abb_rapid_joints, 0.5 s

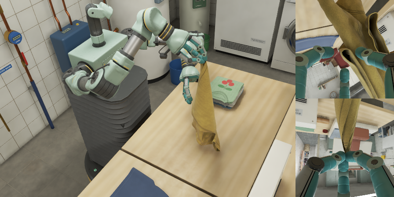R joints 117 20 -62 77 110 -111 13, 622 -65 1284, 73 27 -63, 0 92 39, 0, tips 0 -6 147, 7 5 146, -7 1 147. L joints 83 32 -66 113 -133 71 100, 563 -15 1022, 51 -66 -56, 79 61 0, 42, tips 0 29 147, 25 -14 147, -25 -15 147. Torso joints 254. Base. Camera 1013 -897 1900, -47 59 -65, 83 56 -9
T_ROB_R: MoveAbsJ [116.5,19.8,-61.9,76.8,109.7,-111.0,13.0], vmax, fine, tool0;
T_ROB_R: g_MoveTo 0.0;
T_ROB_R: Set_thumb [0.0,-6.1,147.3];
T_ROB_R: Set_index [6.5,4.8,146.1];
T_ROB_R: Set_middle [-6.9,1.1,147.2];
T_ROB_L: MoveAbsJ [83.4,32.4,-65.9,112.9,-133.1,71.4,99.8], vmax, fine, tool0;
T_ROB_L: g_MoveTo 41.6;
T_ROB_L: Set_thumb [0.0,28.7,146.8];
T_ROB_L: Set_index [25.1,-14.4,146.6];
T_ROB_L: Set_middle [-24.8,-14.5,146.6];
Set_torso [254.1];
Set_base [0.0,0.0,0.0];

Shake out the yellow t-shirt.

T_ROB_R: MoveAbsJ [116.6,19.8,-61.9,76.9,109.8,-111.0,13.1], vmax, fine, tool0;
T_ROB_R: g_MoveTo 34.7;
T_ROB_R: Set_thumb [0.0,20.6,128.8];
T_ROB_R: Set_index [-22.7,-13.0,120.6];
T_ROB_R: Set_middle [25.3,-14.7,118.6];
T_ROB_L: MoveAbsJ [82.0,30.2,-66.6,109.2,-132.1,68.9,96.5], vmax, fine, tool0;
T_ROB_L: g_MoveTo 41.8;
T_ROB_L: Set_thumb [0.0,28.6,147.0];
T_ROB_L: Set_index [24.8,-14.8,146.7];
T_ROB_L: Set_middle [-25.0,-14.8,146.7];
Set_base [0.0,-0.1,0.0];
